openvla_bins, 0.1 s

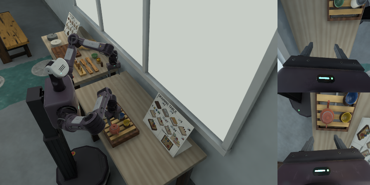R -176 205 1508, 1 73 69, 76 -45 47, 69. L -209 -157 1807, 1 73 69, -91 29 -30, 74. Base. Camera 1440, -1 -73 -69

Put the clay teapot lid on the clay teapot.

done
